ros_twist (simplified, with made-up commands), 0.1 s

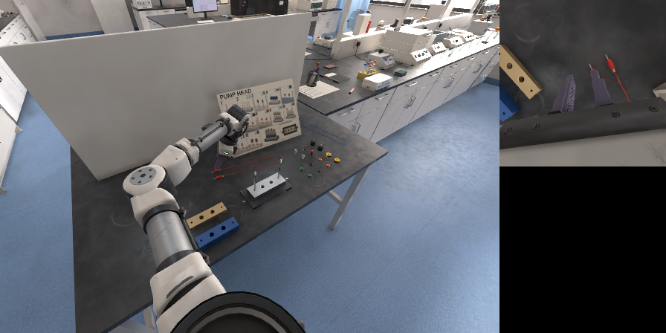R 854 37 109, 1 40 -92, 100 -4 0, 26. Base. Head -8 44. Camera 251 -11 661, 71 -10 -69, -14 -99 0

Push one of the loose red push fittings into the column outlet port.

twist: {linear: {x: 0.068, y: -0.055, z: -0.105}, angular: {x: 0.21, y: 0.09, z: 0.66}}
gripper: {position: 0.026}
cmd_vel: {linear: {x: 0.000, y: 0.000}, angular: {z: 0.00}}
head: {pan: 0.00, tilt: 0.00}
